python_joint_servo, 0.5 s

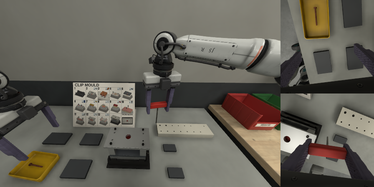R joints 114 21 -96 83 -68 95 -128, 480 -81 253, 0 0 -100, 17 -99 0, 75. L joints 102 77 -90 109 -83 100 -60, 395 397 177, 0 0 -100, 100 -4 0, 128. Torso joints 395. Base. Camera 160 -1 527, 86 -1 -51, -1 -100 0
right.servo_j([1.986, 0.370, -1.678, 1.450, -1.194, 1.662, -2.235])
right.gripper.move(0.075)
left.servo_j([1.787, 1.351, -1.568, 1.910, -1.455, 1.753, -1.040])
left.gripper.move(0.128)
torso.move(0.395)
base.move(0.000, 0.000, 0.000)

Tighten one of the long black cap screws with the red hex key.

right.servo_j([1.993, 0.197, -1.623, 1.365, -1.172, 1.687, -2.481])
right.gripper.move(0.065)
left.servo_j([1.788, 1.351, -1.567, 1.909, -1.454, 1.753, -1.041])
